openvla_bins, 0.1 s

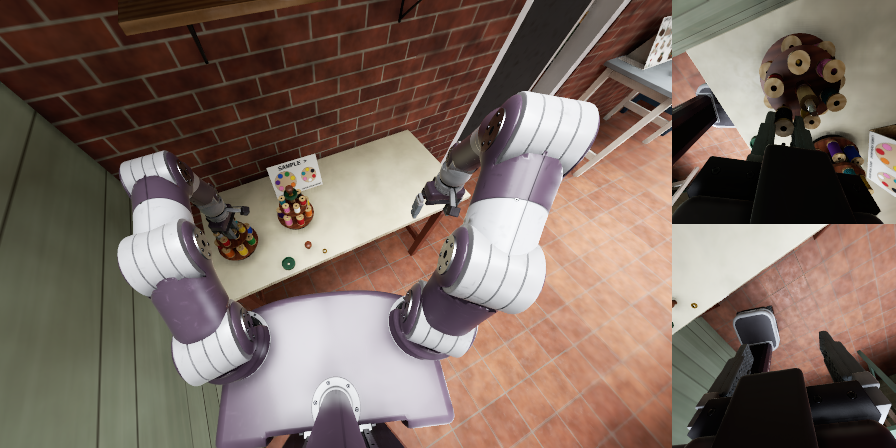R 296 -38 734, 0 51 86, 100 -8 5, 94. L -387 31 883, 0 51 86, 7 -86 50, 25. Base. Camera 1745, 0 -51 -86

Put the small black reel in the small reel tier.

128 128 128 128 128 128 255 128 129 130 128 128 128 42 128 128 128
